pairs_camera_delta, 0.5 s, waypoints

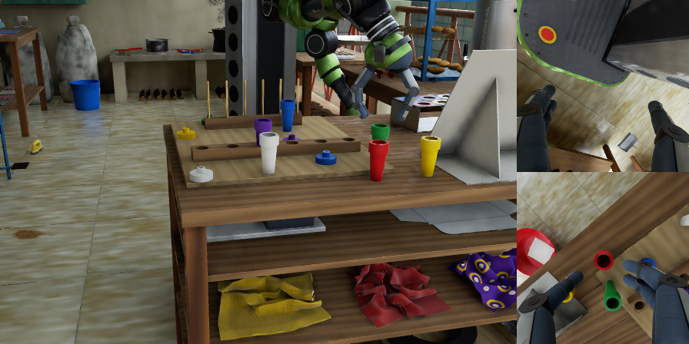R 249 -120 1053, -4 97 24, -94 -12 33, 56, tips 0 -37 146, 12 36 146, -12 36 146. L 266 -40 2085, -34 78 52, -75 -56 35, 126, tips 0 75 145, 12 -74 147, -12 -74 146. Base. Camera 1179, 1 -94 -33

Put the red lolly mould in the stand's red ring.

R: position x=+8 y=+3 z=+1 rotation rx=+0.0 ry=-0.5 rz=-0.2 grip=-1 thumb thumb_x=+0 thumb_y=+0 thumb_z=+0 index index_x=+0 index_y=+0 index_z=+0 middle middle_x=+0 middle_y=+0 middle_z=+0 | L: position x=+0 y=+0 z=+0 rotation rx=+0.0 ry=+0.0 rz=+0.0 thumb thumb_x=+0 thumb_y=+0 thumb_z=+0 index index_x=+0 index_y=+0 index_z=+0 middle middle_x=+0 middle_y=+0 middle_z=+0 | base forward=+0 left=+0 turn_left=+0.0
